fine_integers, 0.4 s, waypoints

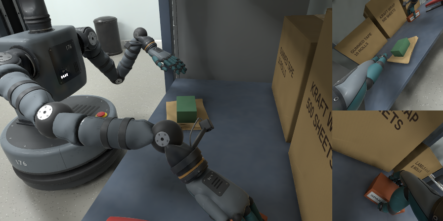R 698 -339 261, 20 -10 -97, 89 -40 23, 66, tips 17 8 125, 21 90 126, 4 88 125, -13 88 122, -27 89 109. L 369 275 305, 19 -9 -98, -89 40 -21, 30, tips 55 -104 74, 27 -144 97, 4 -154 102, -18 -145 97, -40 -122 85. Camera 675 -609 681, -29 81 -51, 95 29 -7
69834,-33946,26109,24686,15997,1776,6567,1711,844,12452,2075,9017,12606,417,8805,12500,-1260,8801,12189,-2744,8924,10911,36898,27498,30459,-16419,25314,-2662,2997,5512,-10379,7407,2669,-14371,9689,399,-15380,10178,-1756,-14496,9747,-3973,-12239,8535

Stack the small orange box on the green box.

69171,-33534,30514,24704,15983,1828,5078,1433,3438,12053,2084,8282,12656,380,7977,12401,-1209,8367,12184,-2721,8621,11021,36919,27476,30457,-16420,25313,-2662,3001,5599,-10368,7403,2665,-14376,9687,393,-15373,10186,-1801,-14482,9703,-3978,-12275,8480
